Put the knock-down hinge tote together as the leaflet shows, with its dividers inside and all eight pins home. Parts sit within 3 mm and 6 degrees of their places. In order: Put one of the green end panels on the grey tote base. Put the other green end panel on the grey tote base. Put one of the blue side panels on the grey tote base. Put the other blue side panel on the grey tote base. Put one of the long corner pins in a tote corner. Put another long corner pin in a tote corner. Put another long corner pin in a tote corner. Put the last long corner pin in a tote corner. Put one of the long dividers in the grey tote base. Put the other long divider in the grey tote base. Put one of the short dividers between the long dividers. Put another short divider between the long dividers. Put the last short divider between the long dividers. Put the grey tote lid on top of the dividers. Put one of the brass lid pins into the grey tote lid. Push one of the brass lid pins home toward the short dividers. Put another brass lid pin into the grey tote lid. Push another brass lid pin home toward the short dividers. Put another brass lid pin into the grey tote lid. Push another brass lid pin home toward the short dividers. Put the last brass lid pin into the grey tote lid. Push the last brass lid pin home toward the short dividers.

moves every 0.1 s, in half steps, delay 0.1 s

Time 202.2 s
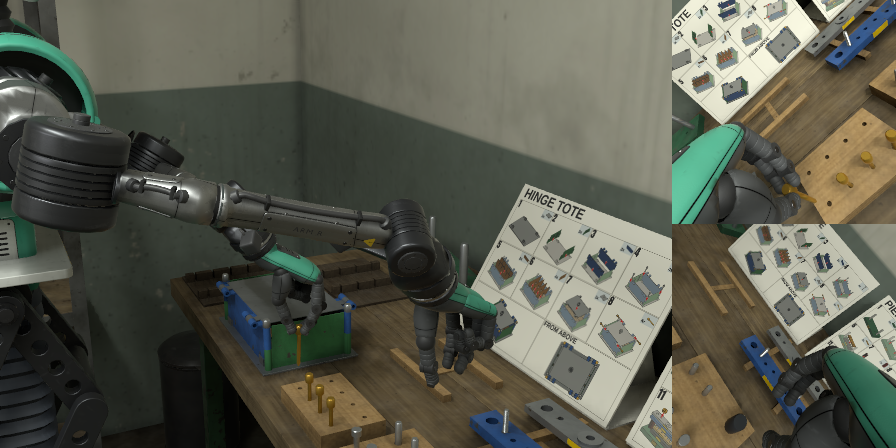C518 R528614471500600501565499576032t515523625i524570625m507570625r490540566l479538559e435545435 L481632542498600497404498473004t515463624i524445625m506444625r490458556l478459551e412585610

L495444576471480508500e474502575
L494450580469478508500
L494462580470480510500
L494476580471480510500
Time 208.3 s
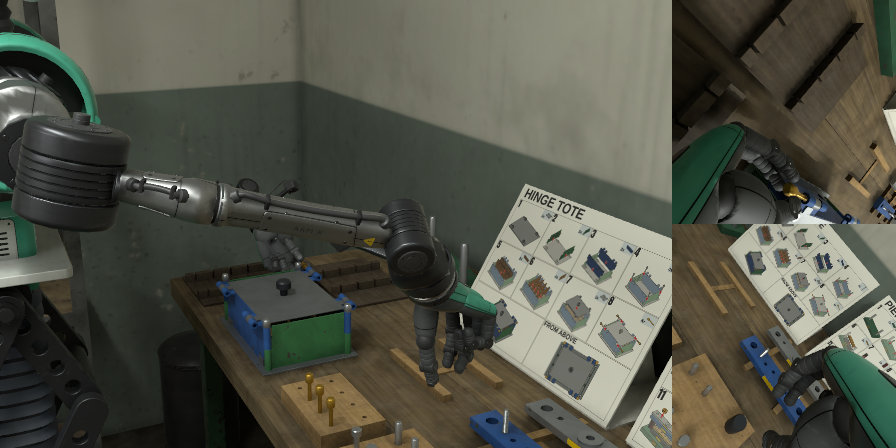C518 R528614471500600501565499576032t515523625i524570625m507570625r490540566l479538559e435545435 L478645643543503410470406482014t515468624i524439625m505438625r490457556l478459551e375596645

L497500511t501493499i499505500m501505499r500502509
L499500504t500497500i500501500m501502500r500501507
L499500502i500499500m500501500l500499502
Lt500496499i500502499m500502499r500500499l500499500
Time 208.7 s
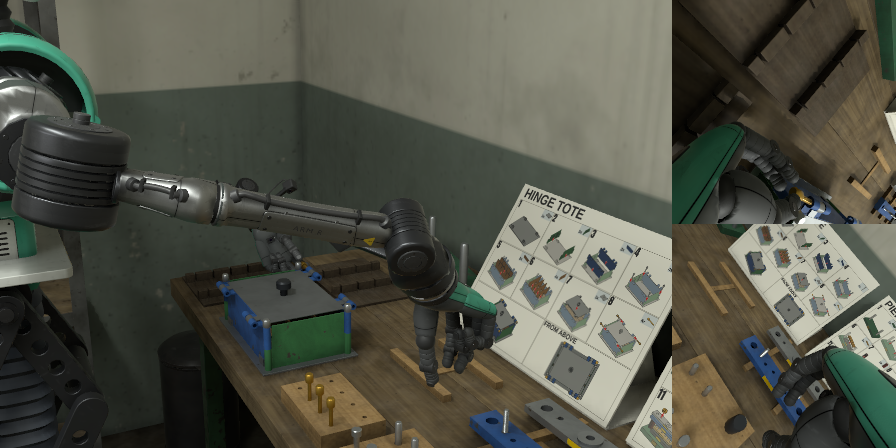C518 R528614471500600501565499576032t515523625i524570625m507570625r490540566l479538559e435545435 L477645645543503410470406482010t515465624i524440625m506440625r490460566l479461559e376595646

Lt500499500i500502500m500502500r500500501
Lt500497500i500504500m500504500
Lt500498501i500503501m500503501r500500501
Li500504500m500504500
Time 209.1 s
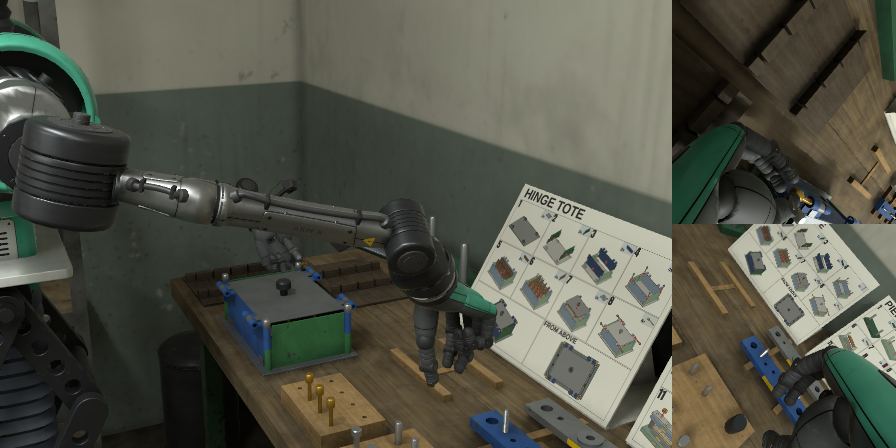C518 R528614471500600501565499576032t515523625i524570625m507570625r490540566l479538559e435545435 L477645645543503410470406482006t515463624i524442625m506443625r490460566l479461559e376595646

Lt500497500i500505500m500505500
Lt500495500i500506500m500505500
Lt500497499i500501499m500501499
L501498498t500492497i499504498m500503498r500500498l500500499
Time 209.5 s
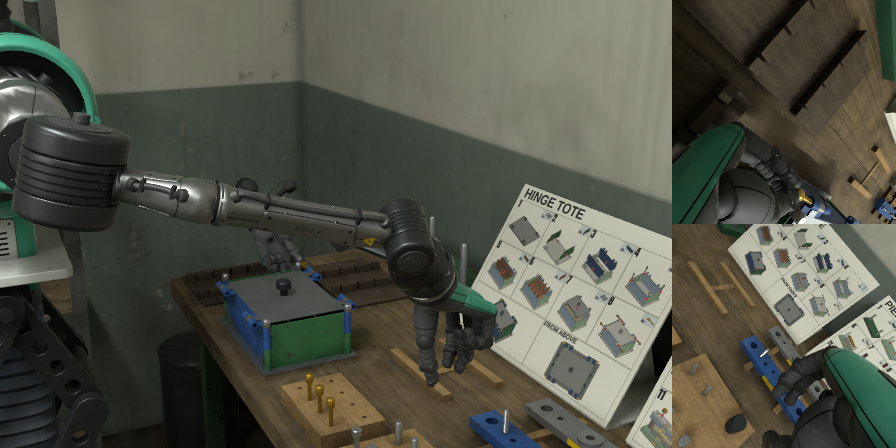C518 R528614471500600501565499576032t515523625i524570625m507570625r490540566l479538559e435545435 L477645645543503410470406482000t515459624i524448626m506448625r490460566l479461559e376595646

L506498490t501487495i498506497m499506497r500500497l500500497
L508500483t501486495i498507498m499507497r500500497l501500497
L507500480r500500497
L507500480t501490497i499505498m500505498r500500497l501499498
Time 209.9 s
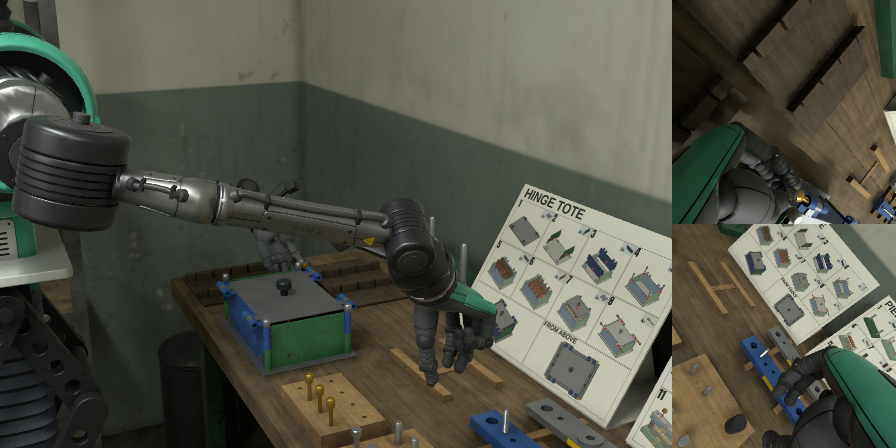C518 R528614471500600501565499576032t515523625i524570625m507570625r490540566l479538559e435545435 L478645643543503410470406482000t515456623i523449625m506449624r490460563l479461557e376595645

L508500481t501494498i499504499m500503499r500500497l500500498
L507500486t501495498i499503499r500500497l500500498
Lt501494498r500499498l500499498
L497500505t501495499m500502499
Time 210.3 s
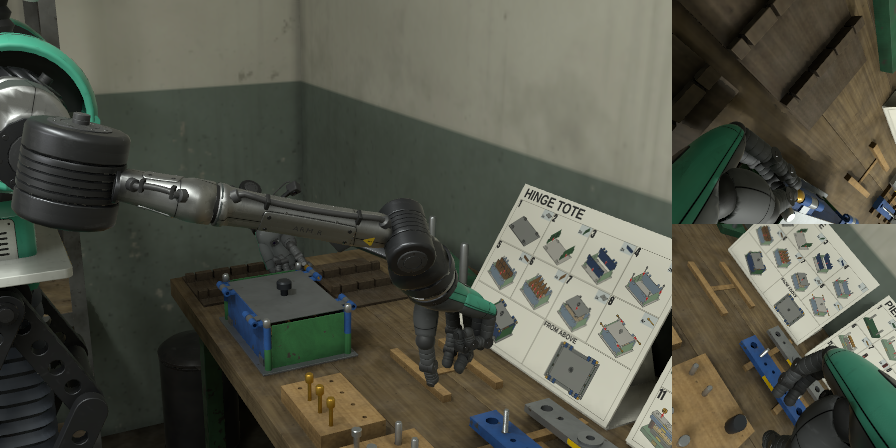C518 R528614471500600501565499576032t515523625i524570625m507570625r490540566l479538559e435545435 L480645640543503410470406482000t515457624i523449625m506449625r490460560l479460554e376596644

L491500521r499499499l500499499
L487498528t501494498r499499499
L488498526t501492497i499504498m500503498r500499498l500500499
L492500519t501491496i499505498m500504498r500499498
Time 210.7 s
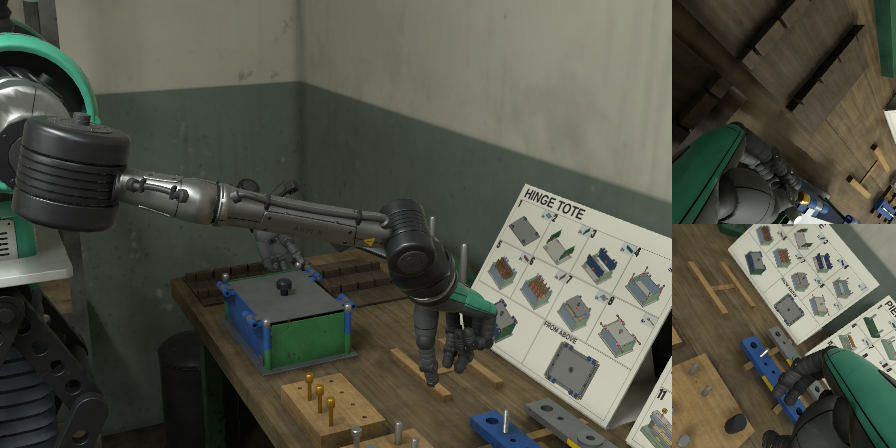C518 R528614471500600501565499576032t515523625i524570625m507570625r490540566l479538559e435545435 L478645643543503410470406482000t515456624i523448625m506449625r490459559l479459553e376596645

L496500509t501490496m500505498r500499498l500499499
Lt501489496i499506498m500505498l500499499
Lt501488496m500506498r500499499
Lt501488495i498507497m500506497
R505500488 L499484502m499506497
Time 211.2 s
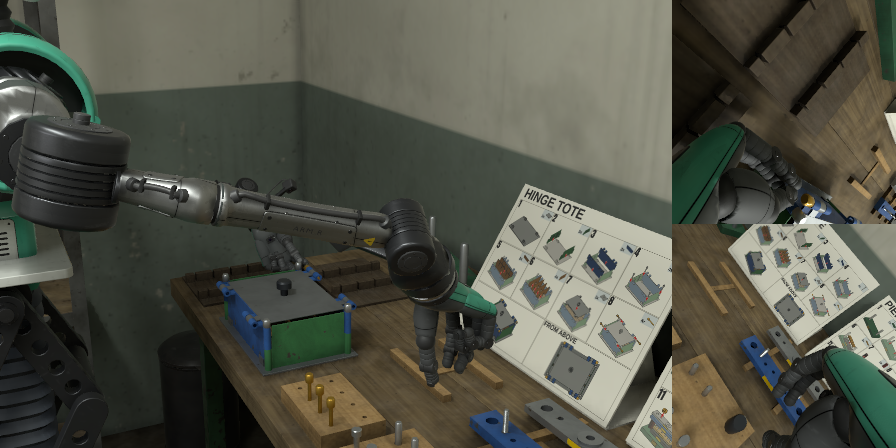C518 R528614471500600501565499576032t515523625i524570625m507570625r490540566l479538559e435545435 L477645645543503410470406482000t515455624i524449625m506449625r490458557l478458551e376595646

R514500467 L497456505t501488495
R518500458 L498434494504504499500t501490496i499505498m499504497
R519500460 L502426475511512495500t501502499i500496500m500495499r500500503l500501501
R513500472 L505440455518518489500t500514501i501487501m501486501r500503505l500501504
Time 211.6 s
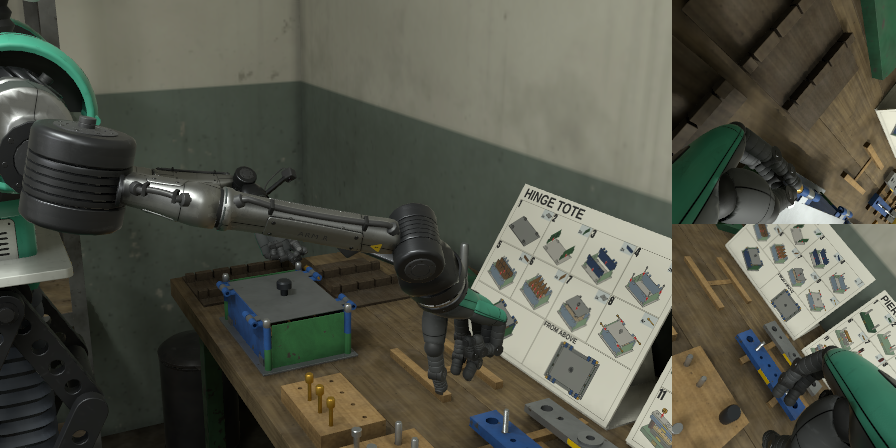C518 R531614466500600501565499576032t515523625i524570625m507570625r490540566l479538559e437546436 L477637645543504410470407481000t515455623i524449625m506450625r490457556l478458551e372594648

R505500486 L507468440521522486500t500519501i501485501m501484501r500502505l501502505e491496506
L507492432523524486500i500488500l500501503
L507498430525526485500m500494500r500500502l500500502
R500500500 L508498428525526483500r500500502l500500502
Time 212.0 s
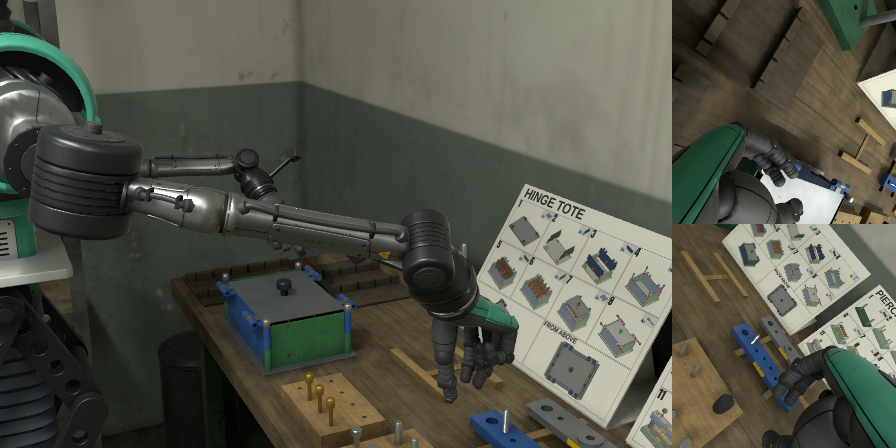C518 R532614462500600501565499576032t515523625i524570625m507570625r490540566l479538559e438547436 L478630633529515406458413473022t515471624i525435626m507434625r490459562l479460556e370593650

L508496428525526483500r500500502
R500500500 L508498428525526485500r500500502l500500502
L508498428525526485500r500500502l500500501
L508498428525524485500r500500502
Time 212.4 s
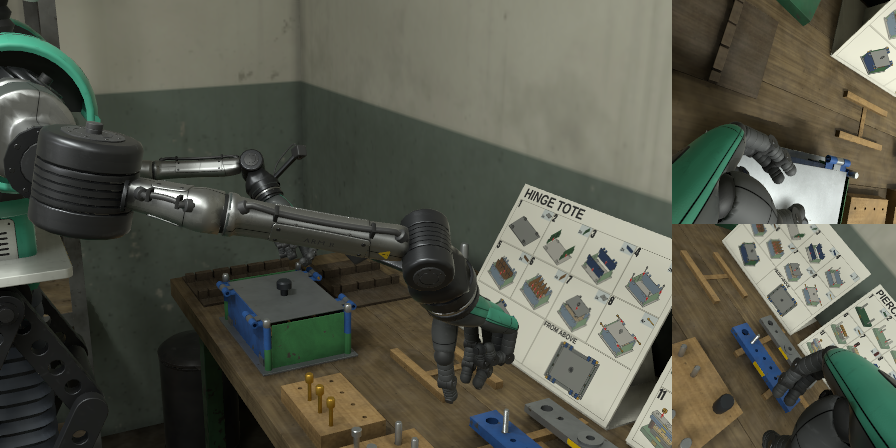C518 R532614462500600501565499576032t515523625i524570625m507570625r490540566l479538559e438547436 L479630618514531406443425467027t515474624i524433625m506432625r490459564l478460558e372595648

L508496428525524485500l501501501
L508496428525524485500
L508496426525524485500
L505496424525526485500
